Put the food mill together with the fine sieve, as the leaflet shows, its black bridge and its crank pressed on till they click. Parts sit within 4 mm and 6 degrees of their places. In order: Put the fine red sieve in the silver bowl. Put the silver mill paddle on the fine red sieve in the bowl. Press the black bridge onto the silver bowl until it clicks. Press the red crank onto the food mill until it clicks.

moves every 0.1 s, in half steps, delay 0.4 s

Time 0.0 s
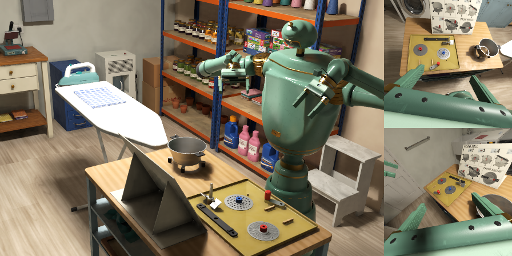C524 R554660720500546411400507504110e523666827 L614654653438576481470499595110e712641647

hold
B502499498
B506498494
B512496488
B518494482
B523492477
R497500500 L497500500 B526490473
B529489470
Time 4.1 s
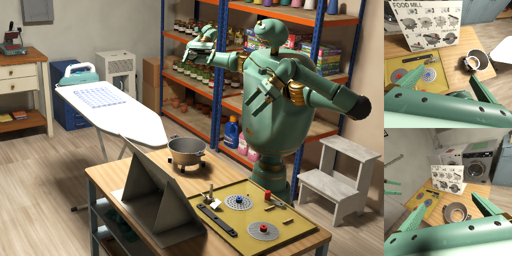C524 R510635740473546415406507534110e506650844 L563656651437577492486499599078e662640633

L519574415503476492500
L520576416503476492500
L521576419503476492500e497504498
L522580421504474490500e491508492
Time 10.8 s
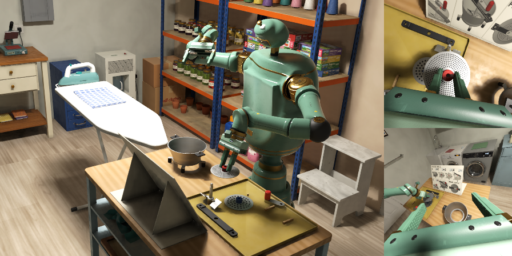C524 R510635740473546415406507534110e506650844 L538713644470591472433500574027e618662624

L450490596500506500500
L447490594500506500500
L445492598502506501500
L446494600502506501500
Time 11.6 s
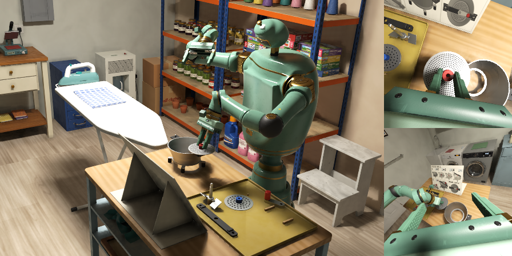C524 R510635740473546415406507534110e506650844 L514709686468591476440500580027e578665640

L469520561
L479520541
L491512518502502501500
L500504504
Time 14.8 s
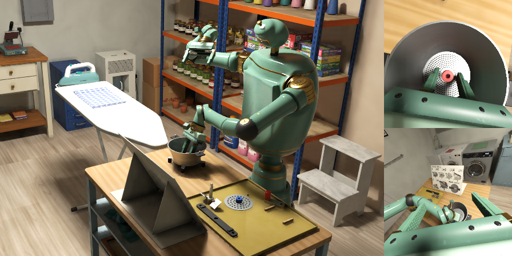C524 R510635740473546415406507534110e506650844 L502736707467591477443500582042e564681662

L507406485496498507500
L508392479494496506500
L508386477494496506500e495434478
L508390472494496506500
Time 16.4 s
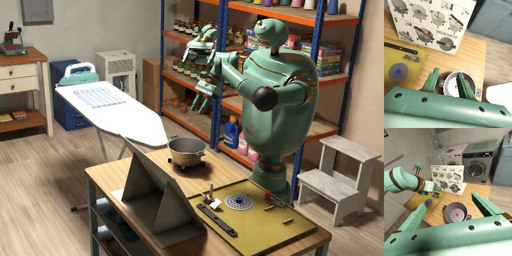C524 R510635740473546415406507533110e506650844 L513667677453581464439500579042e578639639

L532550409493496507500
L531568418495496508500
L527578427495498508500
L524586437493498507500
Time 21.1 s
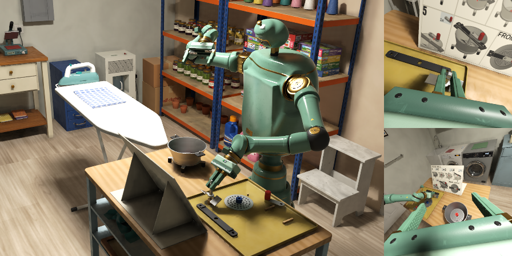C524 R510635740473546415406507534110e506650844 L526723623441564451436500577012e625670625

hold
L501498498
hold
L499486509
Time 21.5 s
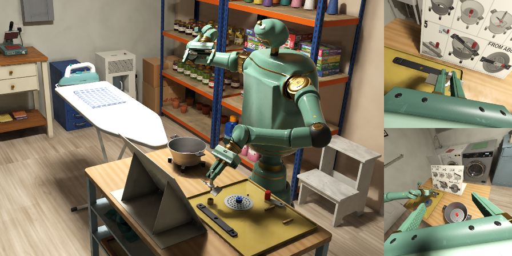C524 R510635740473546415406507534110e506650844 L526715623441564451436500577012e625667625

L493466526
L484444547
L477430566
L475428581e436496504
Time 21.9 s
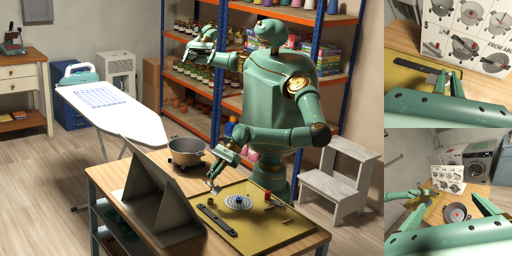C524 R510635740473546415406507534110e506650844 L526714623441564451436500577012e625667625

L475434591
L474444597
L473452602
L470464607
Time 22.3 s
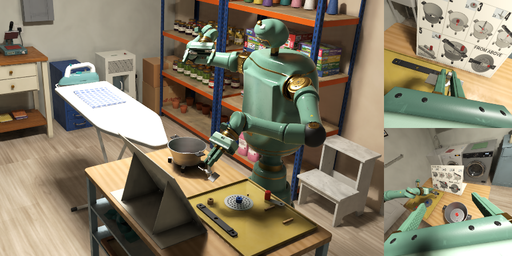C524 R510635740473546415406507534110e506650844 L522699638441564451436500577012e617667625

L468478610
L466490613
L469500613
L471514609
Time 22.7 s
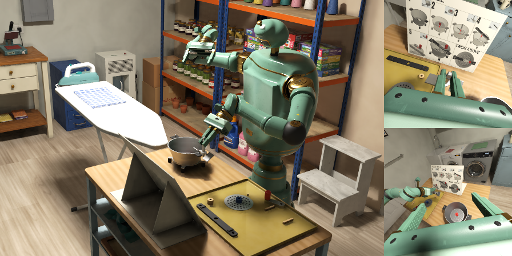C524 R510635740473546415406507534110e506650844 L517691656441564451436500577012e597668630

L472526608
L471542605502500501500
L474556600
L477570588
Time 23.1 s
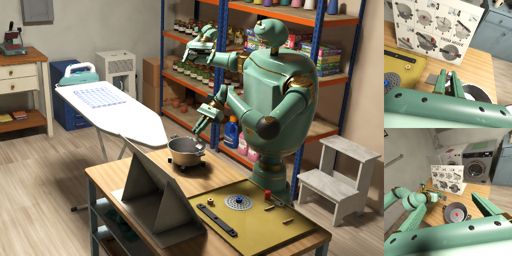C524 R510635740473546415406507534110e506650844 L510691678441564451436500577012e576669643

L482576569
L486572548
L493556529
L499536513
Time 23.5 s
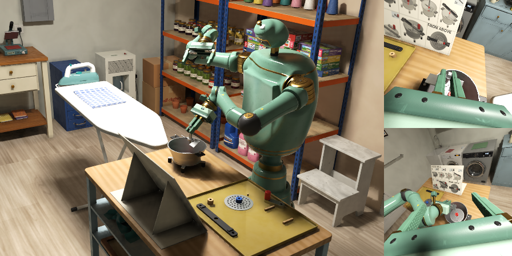C524 R510635740473546415406507534110e506650844 L503705701441564450435500576012e563674659

hold
L502504501
hold
hold
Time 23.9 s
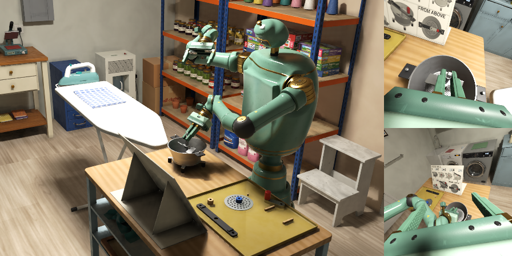C524 R510635740473546415406507534110e506650844 L501715706441564451436499577012e561680666

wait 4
L503512499499500502500
L503524499
L503526499
L500520500
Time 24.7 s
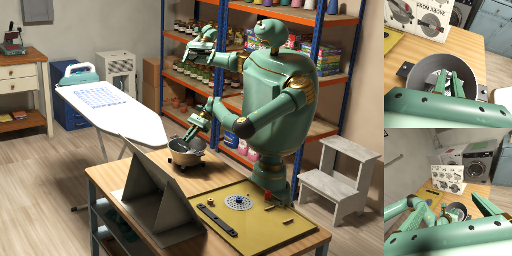C524 R510635740473546415406507534110e506650844 L501715706441564451436499577012e561680666

L500518500
L502518501
hold
hold
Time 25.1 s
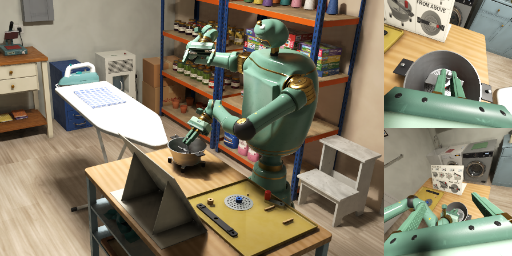C524 R510635740473546415406507534110e506650844 L501720706440563451436499577012e562682667

hold
hold
hold
L500500500500500500530
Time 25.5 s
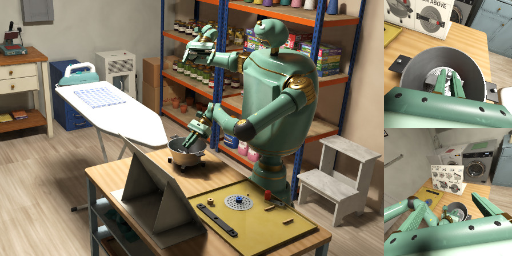C524 R510635740473546415406507534110e506650844 L501723706440563451436499577012e563683667

hold
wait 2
L503488495500498500500
L505470489503494499500
L509456468508486498500
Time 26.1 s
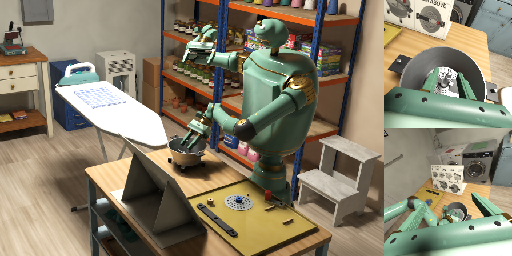C524 R510635740473546415406507534110e506650844 L501723706440563451436499577042e563683667

L517454440513476499500
L520464416515468498500
L522478405517466496500
L525490402517466496500
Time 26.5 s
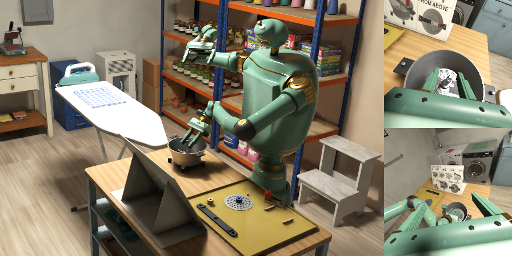C524 R510635740473546415406507534110e506650844 L503717701444566449431497572042e563682665

L526500403517466496500
L528504404517466496500
L529508407518466497500
L529512409517466496500
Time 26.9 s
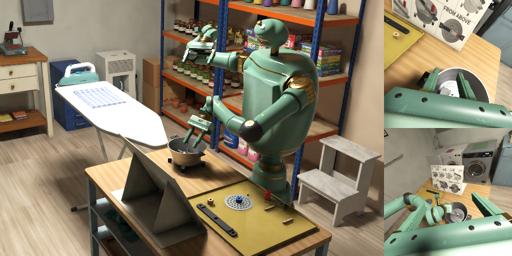C524 R510635740473546415406507534110e506650844 L507713685456572447417491556042e570679653

L529514409517466496500
L530516408517466496500
L529518409518466497500
L529518409518466497500
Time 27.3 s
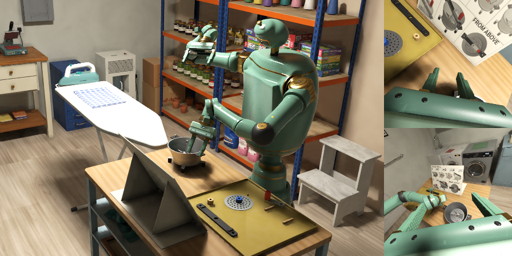C524 R510635740473546415406507534110e506650844 L513715665471580447406487533042e580677643

L527520408515468498500
L526524410515468498500
L526526410517466496500
L525524412517466496500
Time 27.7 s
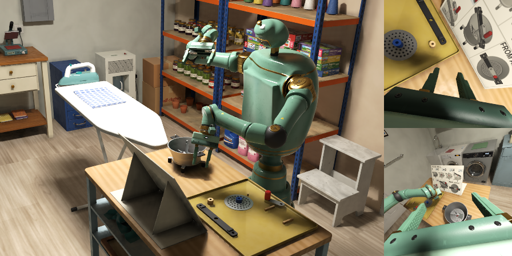C524 R510635740473546415406507534110e506650844 L519719643487588454401487504042e590676636

L526524415517468499500
L528522416517468499500
L528522416517468496500
L527522417515468498500
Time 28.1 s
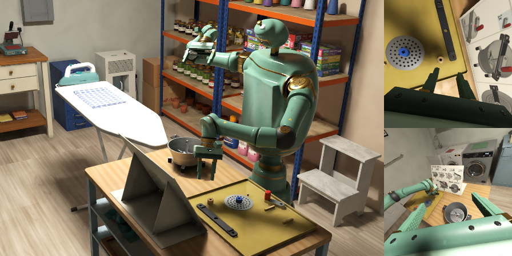C524 R510635740473546415406507534110e506650844 L524724627498592462402490481042e596675633

L522522421515470498500
L517518433513474499500
L511510453507482500500
L508504472503490499500
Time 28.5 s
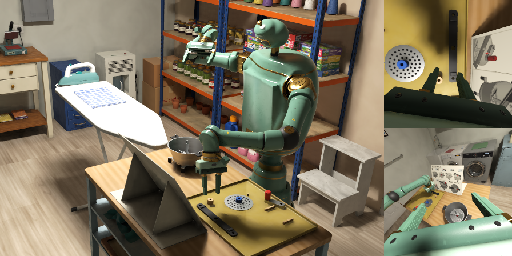C524 R510635740473546415406507534110e506650844 L530729609507596474409495458042e598674632

hold
hold
L499500502
hold
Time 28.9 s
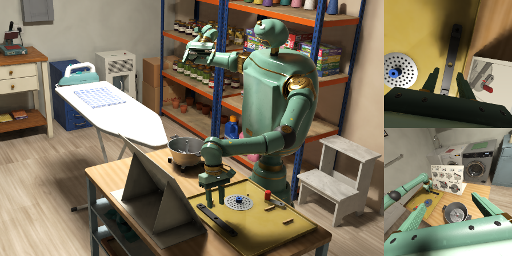C524 R510635740473546415406507534110e506650844 L533732598511598483416500445042e595674633

hold
hold
L505516489500498500505
L507534478
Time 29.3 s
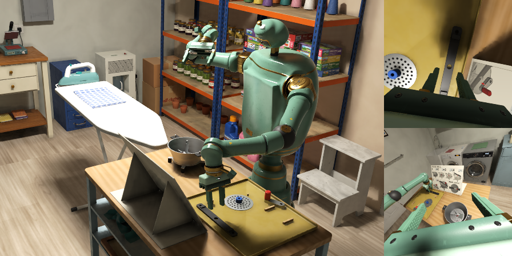C524 R510635740473546415406507534110e506650844 L533732598511598483416500445042e594674633

L506544480500498500497
L503542488
L502536497
L501526498497500501500
L500514500
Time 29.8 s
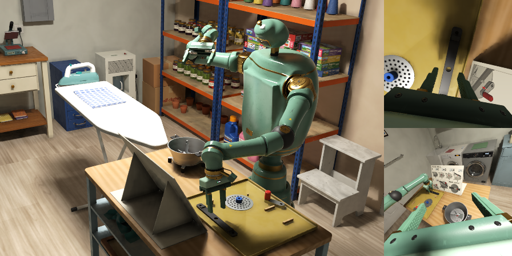C524 R510635740473546415406507534110e506650844 L534737595512598483417500445047e592676634

hold
hold
hold
hold
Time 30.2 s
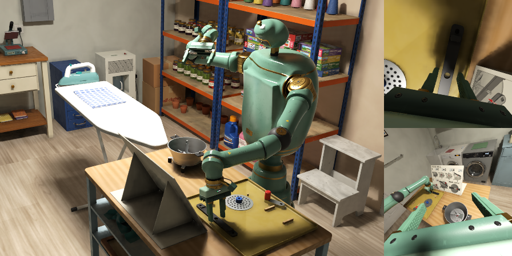C524 R510635740473546415406507534110e506650844 L534744594512598482417500444044e591678636

L502500501500500500460
L502500501500500500460
L500500500500500500473
hold
L500488500
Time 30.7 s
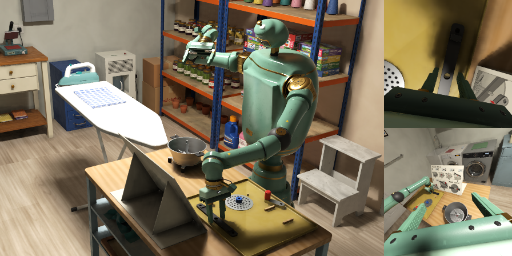C524 R510635740473546415406507534110e506650844 L534744594511598482417500444027e591678636

L500472500
L500454500
L500442500
L500440500
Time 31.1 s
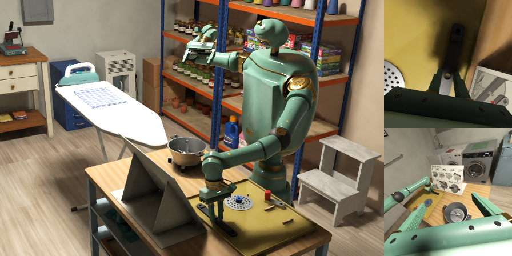C524 R510635740473546415406507534110e506650844 L534742594511598482417500444027e591678636

L502452501
L503470499
L502486501
hold
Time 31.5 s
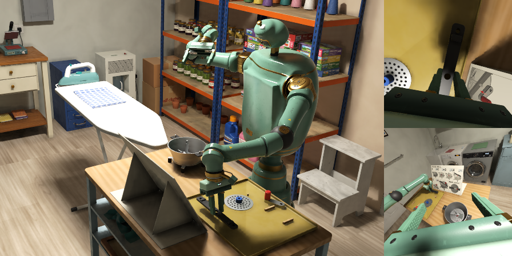C524 R510635740473546415406507534110e506650844 L533733594511598482417499444027e593674633

hold
hold
L495478516
L490456531
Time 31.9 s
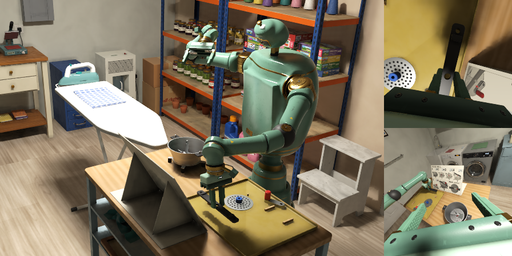C524 R510635740473546415406507534110e506650844 L534729594512598482417500444027e594673633

L483432546
L479422555501498498500
L477420562
L480430561
L484460551
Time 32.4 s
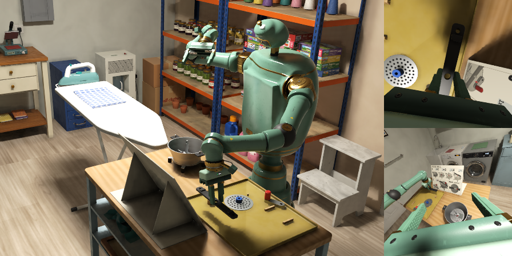C524 R510635740473546415406507534110e506650844 L532723598511598482417499444027e594670632

L486488541
L490502522
L497500508
hold
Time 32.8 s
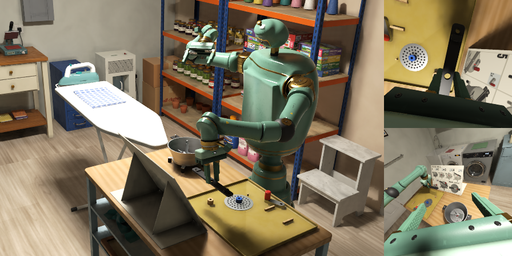C524 R510635740473546415406507534110e506650844 L527708612512598482417500444027e592665632

hold
hold
hold
B500498500
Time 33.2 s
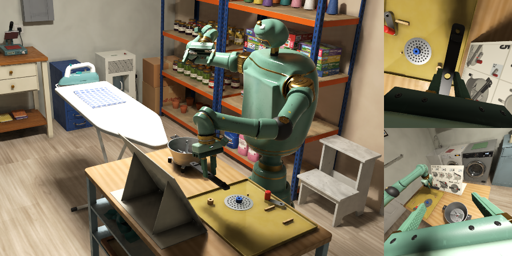C524 R510635740473546415406507534110e506650844 L526708615512598482417500444027e591665632

B498492500
B495483500
B492474499
B490466499
L500496504 B488459499
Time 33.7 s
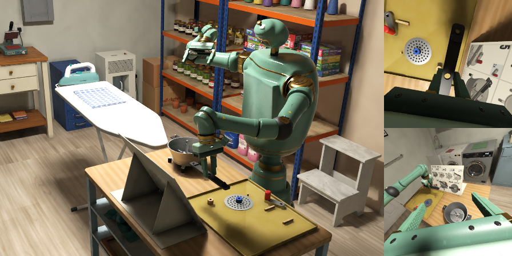C524 R510635741473546415406507534110e505650845 L526709615512598483417500444027e590665633

B487454500
B486452500
B486450499
B486450499
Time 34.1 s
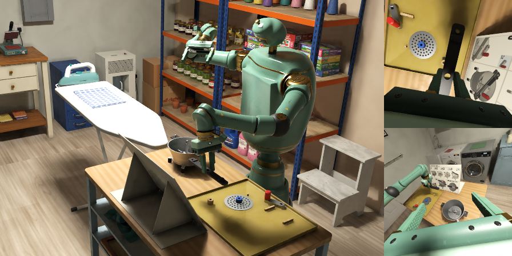C524 R508635753473546415406507534110e504650859 L524708627512598482417500444027e588665648

B486453499
B487458499
B489463500
B492470500
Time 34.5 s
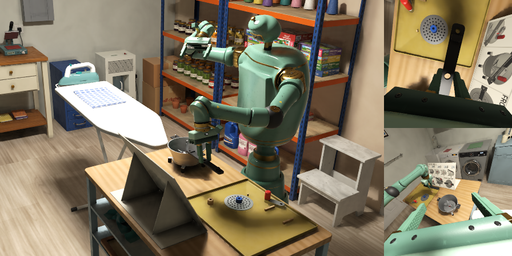C524 R505635777473546415406507534110e501650881 L521708651512598482417500444027e586665669

B494479500
B497488500
hold
hold
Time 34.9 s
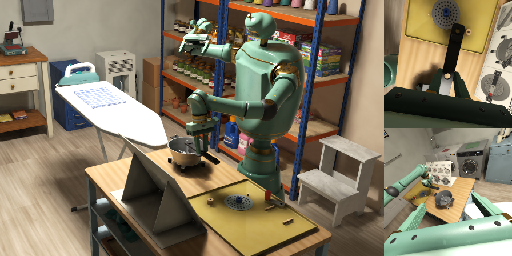C524 R504635792473546415406507534110e500650897 L519708666512598482417500444027e584665685

hold
hold
hold
L493498522
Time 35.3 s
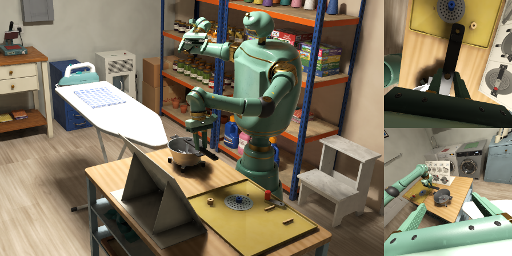C524 R503635797473546415406507534110e499650900 L518708671512598482417500444027e583665688

L486498545
L477496571
L470496585
L466496595
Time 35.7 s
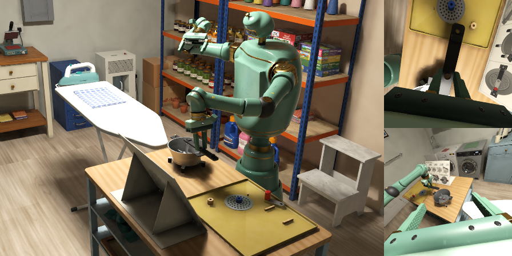C524 R503635797473546415406507534110e499650900 L518708671512598482417500444027e583665688

L465500596500500500500
L468508589
L472516579
L478520557
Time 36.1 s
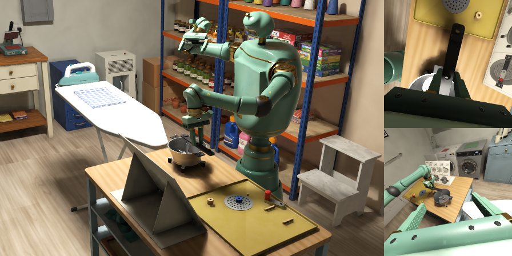C524 R503635796473546415406507534110e499650900 L513708686512598482417500444027e577664691

L488520535500500500500
L496512514
hold
hold
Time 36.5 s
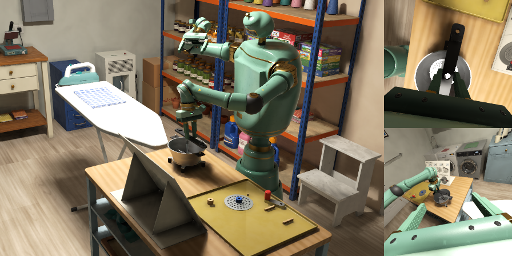C524 R503635796473546415406507534110e499650900 L506710703512598482417500444027e569664697

L502498501
hold
hold
hold
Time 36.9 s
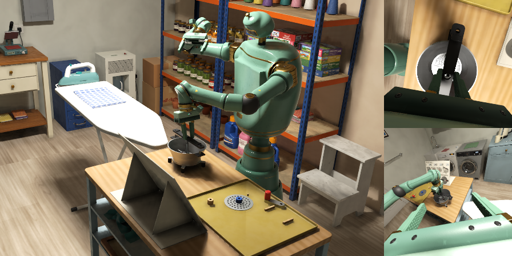C524 R503635796473546415406507534110e499650900 L505712706512598482417500444027e568665698

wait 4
L500510500
L498520499
L498522499
L500518500
L502516501
L502512501
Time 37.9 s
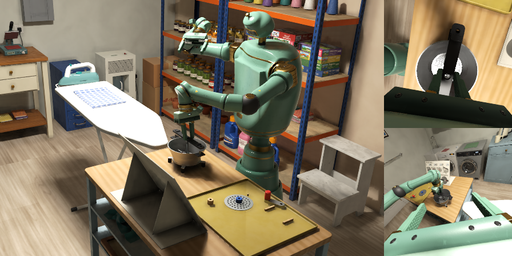C524 R503635796473546415406507534110e499650900 L505714706512598482417500444027e568667698

L502506501498500499500
hold
L503502499
hold
